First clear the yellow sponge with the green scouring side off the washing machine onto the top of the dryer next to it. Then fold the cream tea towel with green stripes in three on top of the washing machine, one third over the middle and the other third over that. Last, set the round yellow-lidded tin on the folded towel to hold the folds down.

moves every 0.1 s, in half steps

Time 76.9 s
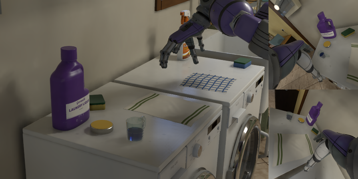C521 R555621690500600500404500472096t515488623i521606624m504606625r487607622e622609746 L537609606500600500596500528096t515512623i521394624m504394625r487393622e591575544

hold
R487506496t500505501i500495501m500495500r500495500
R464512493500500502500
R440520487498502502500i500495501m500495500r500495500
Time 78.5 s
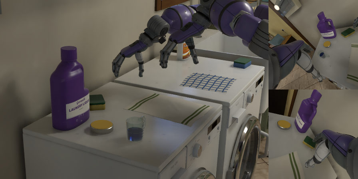C521 R492644675491600498403491477084t515497624i521596626m504596625r488597622e581589728 L537609606500600500596500528096t515512623i521394624m504394625r487393622e591575544

R402534478499502506500
R406532477497502507500e438514434 Le500500500
R410532479497502507500
R423528482499502506500
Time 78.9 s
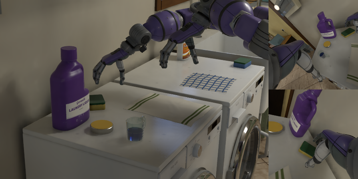C521 R473651671489599497403488478084t515497624i521596626m504596625r488597622e568591714 L537609606500600500596500528096t515512623i521394624m504394625r487393622e591575544

R440520487499502506500
R464512493499502504500
R483504497
hold
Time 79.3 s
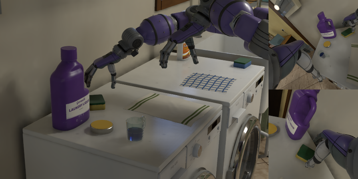C521 R467653669487599497403486479084t515497624i521596626m504596625r488597622e563593706 L537609606500600500596500528096t515512623i521394624m504394625r487393622e591575544

R498500500
hold
hold
R492516500
R478540502
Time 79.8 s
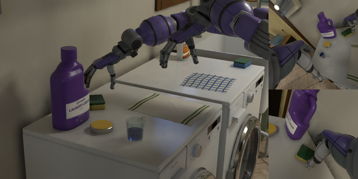C521 R465655669486599497403486479084t515497624i521596626m504596625r488597622e563594706 L537609606500600500596500528096t515512623i521394624m504394625r487393622e591575544

R472560503
R480566502
R490556502
R496544501
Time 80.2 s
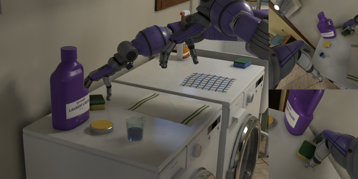C521 R462667670487599497403486479084t515497624i521596626m504596625r488597622e560601699 L537609606500600500596500528096t515512623i521394624m504394625r487393622e591575544

R500532500
R500528500
R500518502
R500508500
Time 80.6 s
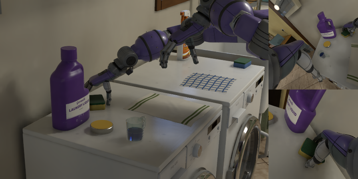C521 R462671670486599497403486479084t515497624i521596626m504596625r488597622e559604698 L537609606500600500596500528096t515512623i521394624m504394625r487393622e591575544

R500506500502498500500
R500506500
hold
Rt500502500
R500502500t500507500i500495500m500494500r500494500
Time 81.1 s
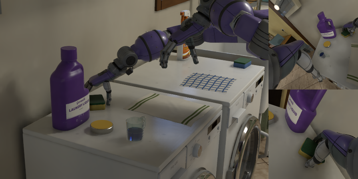C521 R462672670487599497403487478084t515498624i521596626m504596625r488597622e559604697 L537609606500600500596500528096t515512623i521394624m504394625r487393622e591575544

R500500500t500513500i500489500m500488500r500488500
R500498500t500514500i500489500m500488500r500488500
Rt500506500i500490500m500494500r500490500
Rt500505500i500496500m500495500r500495500
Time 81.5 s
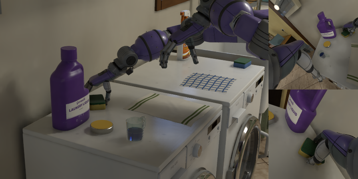C521 R462671670487599497403486478061t516508624i521584626m504584625r488583622e559604698 L537609606500600500596500528096t515512623i521394624m504394625r487393622e591575544

Ri500496500m500496500r500497500
Ri500499500m500499500r500496500
Rt500509500i500496500m500498500r500496500
Rt500513499i500494499m500497499r500496500
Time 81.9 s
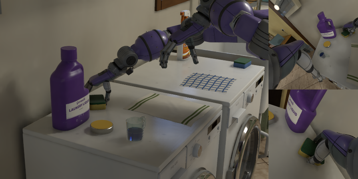C521 R462671670486599497403486478055t516512624i521582626m504582625r487580622e559604698 L537609606500600500596500528096t515512623i521394624m504394625r487393622e591575544

Rt500513499i500493499m500496499
R502488500t500512499i500493499m500495499r500496500
R507470497r500495500
R513448493t499506499i500496500r500494500e508456521
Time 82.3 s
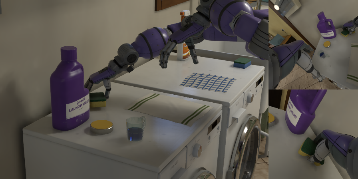C521 R463667669486599497403486478046t516517624i521578625m504579625r487578622e560602699 L537609606500600500596500528096t515512623i521394624m504394625r487393622e591575544

R517434491t499504499i500497500m500497500
R513444491t499503500i500498500
R507474497t499503500i500499500m500499500
R502496500t499503500r500497499
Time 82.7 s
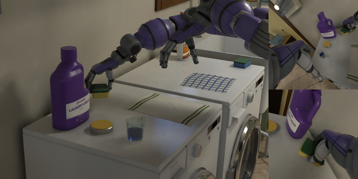C521 R465659668486599498403486478049t516514624i521578625m504578625r487576622e561595703 L537609606500600500596500528096t515512623i521394624m504394625r487393622e591575544

hold
Rt499503500i500499500m500499500
hold
R512500518
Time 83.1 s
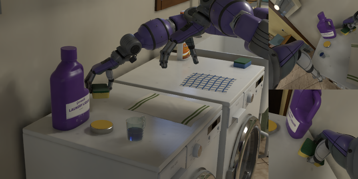C521 R465659668486599497403486478051t515512625i521579625m504578625r487575622e561595703 L537609606500600500596500528096t515512623i521394624m504394625r487393622e591575544

R524500540i500499500
R537498566
R548498580
R554500591
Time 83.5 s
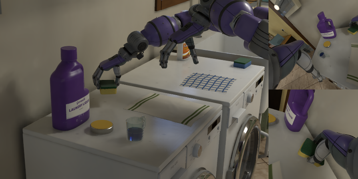C521 R473658682486599498403486479052t515512625i521579625m504578625r487575622e568593714 L537609606500600500596500528096t515512623i521394624m504394625r487393622e591575544

R557500595t500504500
R557500597
R559500596
R557500593
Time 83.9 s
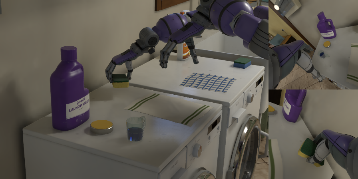C521 R485658702486599498403486478052t516511625i521579625m504578625r487575622e581594729 L537609606500600500596500528096t515512623i521394624m504394625r487393622e591575544

R557500597
R557500595
R557500595
R559500595
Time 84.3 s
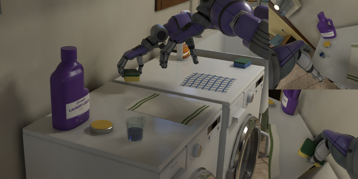C521 R497658721486599497403486478052t516511625i521579625m504578625r487575622e596597739 L537609606500600500596500528096t515512623i521394624m504394625r487393622e591575544

R557500597
R557500595
R557500595
R557500595
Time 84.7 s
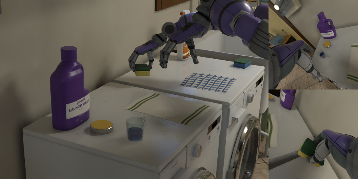C521 R509658741486599497403486478052t516511625i521579625m504578625r487575622e609602744 L537609606500600500596500528096t515512623i521394624m504394625r487393622e591575544

R555502597
R549516586e532512506
R545534573e523508504
R527546544e504502501
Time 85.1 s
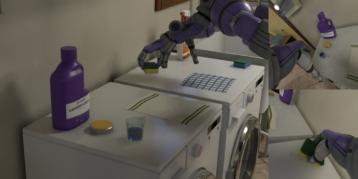C521 R518663758486599497403486478052t516511625i521579625m504578625r487575622e617605746 L537609606500600500596500528096t515512623i521394624m504394625r487393622e591575544

R512550520
R498542502
R498532500
R500520500
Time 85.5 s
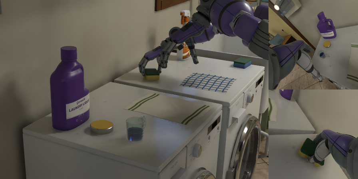C521 R519671759486599497403486478052t516511625i521579625m504578625r487575622e615605745 L537609606500600500596500528096t515512623i521394624m504394625r487393622e591575544

hold
hold
hold
Rt499504500i501500500m500501500r500499500
Rt499499500i500505500m500506500r500506501
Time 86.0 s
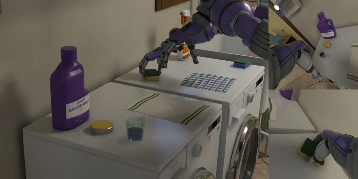C521 R519671759486599497403486478053t516511625i521580625m504579625r487576622e615605745 L537609606500600500596500528096t515512623i521394624m504394625r487393622e591575544

Rt499492500i500512500m500512500r500515500
Rt499489500i500513500m500514500r501517500
Rt500490499i500510500r501514499
Rt500495499i500504500r500506499
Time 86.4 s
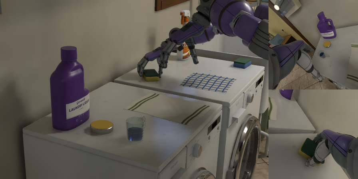C521 R519671759486599497403486478079t515500624i521594626m504594625r488595622e615605745 L537609606500600500596500528096t515512623i521394624m504394625r487393622e591575544

hold
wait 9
R500496500 L500496500
R498484500e508508498 L500484500e502484502
R498466500498500502500e512510498 L502464502500500502500e507464503
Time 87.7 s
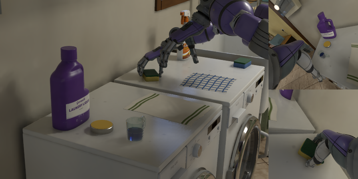C521 R519670759487599497403486478080t515499624i521594626m504594625r487595621e615606745 L537608606500600500596500528096t515512623i521394624m504394625r487393622e592574544

R498448498e513508495 L502448502e511448504
R502444498e511504494 L502442500e513444506
R500448498e507498493 L500446500498500500500e511448506
R498456500e500490492 L500456500e511452504
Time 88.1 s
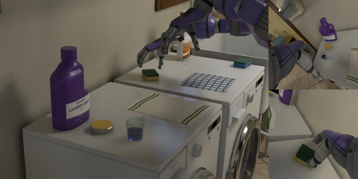C521 R519659759485599497404485478080t515499624i521594626m504594625r487595621e617607744 L537596606499600500596501528096t515512623i521394624m504394625r487393622e594563546

R500460502e500488492 L500462500500500500500e513454504
R500464500e500490490 L500464500e513458504
R502474500e498494488 L500472498e513464504
R502484500e495498483 L498486500e511470504
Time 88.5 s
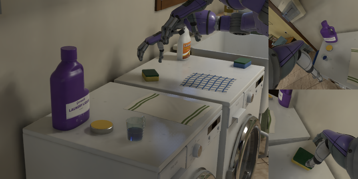C521 R519651759485599497404485478080t515499624i521594626m504594625r487595621e617605742 L537589606499600500596501528096t515512623i521394624m504394625r487393622e597554546

R502498500502500498500e495508485 L496500499502500498500e509484504
Re496508491 L498508500
hold
hold
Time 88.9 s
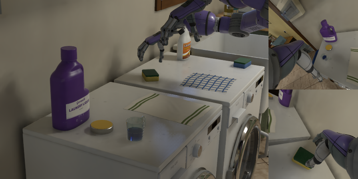C521 R519652759487599497403486478080t515499624i521594626m504594625r487595621e616606740 L537590606500600500596500528096t515512623i521394624m504394625r487393622e597552547

hold
R513500473500508498500t500507500i500496500m500495500r500495500 L502518508500508500500t500496501i500504501m500504500r500505500
R528502444500516498500t500512500i500491500m500490500r500489500 L502540520500514500500t500490501i500510501m500510500r500510500
R544506420499522496500t500514500i500489500m500488500r500487500 L504562530500522500500t500489501i500512501m500512500r500512500
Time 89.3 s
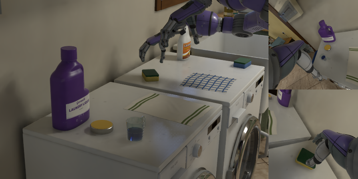C521 R522652753487599498402487484069t515505624i521590626m504589625r487590621e622607741 L537593608500600500597500524093t515507624i521400625m504398625r488399622e597554546

R550504409497524496500t500513500i500489500m500488500r500487500 L505572536500526502500t500487500i500512500m500512500r500512500
R552506400497526496500t500511500i500489500m500488500r500488500 L505582538500528502500t500488500i500511500m500512500r500512500
R552508398497528496500t500510500i500488500m500488500r500489500 L504584540500528502500t500488500i500511500m500512500r500512500
R552508398499528496500t500502500i500497500m500499500r500496500 L504584542500530502500t500487500i500511500m500512500r500512500
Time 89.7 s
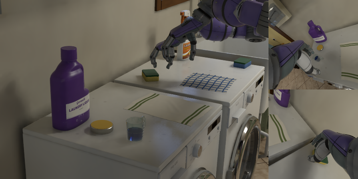C521 R532653734489599500401489502039t515520624i521575626m504574625r487574621e635613740 L538609615500600500600500505062t515492624i521415626m504414625r488414622e594563547

R552512398499526494500t501516497i500491498m500496499r500497500 L504586542500530502500t500488500i500511500m500512500r500512500
R550512403497526494500t500501500i500497500m500497500 L506584540500530500500t500490500i500512500m500512500r500512500
R550514401497526494500t500502500i500497500m500498500 L506586542500530500500t500492500i500506500m500505500r500505500
R548512403499526496500t501514496i499489498m500494499 L506584540500528502500t500498500i500504500m500504500r500504500
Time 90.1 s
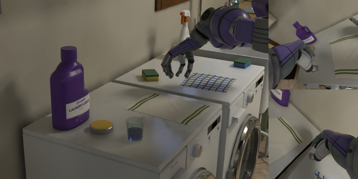C521 R543656714493600501403493521029t515526624i521570625m504570625r487571621e640621735 L539627624499600500599500483035t515479625i521429626m504428625r488428622e592573549

R550514401499528496500t500503500i500497500m500499500 L506586540500528502500t500501500m500501500
R552514400499528496500t500495501i500503500 L505586538500530502500t500493499i500506499m500504500
R550514403499526494500m500502501 L507586535502530502500t500498500i500501500m500501500
R547512407497524494500i500504501 L508584533502528502500t500493499i500504499m500502499
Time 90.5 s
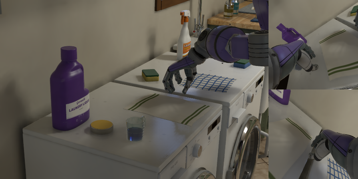C521 R554658694495600502408495540028t515526624i521569625m504569625r487571621e638631727 L540645632499600500593501463028t515474624i521432625m504431625r488430622e591583553

R546512412497524494500 L510580531500526500500t500502500i500498500m500499500
R537510428499518496500 L509566525500522500500
R526508446499514496500 L510552518500518502500
R515504471 L506532509
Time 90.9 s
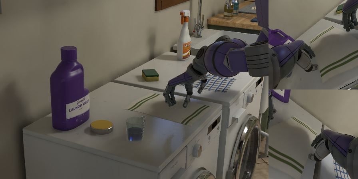C521 R562660679497600501415497553030t515524624i521570626m504570625r487571621e633640716 L542659637498600500585502448030t515476624i521431625m504430625r488430622e591591556

R506502489500502498500
hold
hold
R523518483500502500500 L516516489502498500500
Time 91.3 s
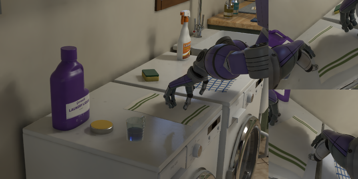C521 R563661677498600501416498553030t515524624i521570626m504570625r487571621e633641715 L542661637498600501585502447031t515476624i521431625m504430625r488430622e592592557

R546536467500506500500 L532534477502494498500
R554542463500506500500 L537542472
R541538472500504500500 L529538480500496500500
R523536483500502498500 L516534489
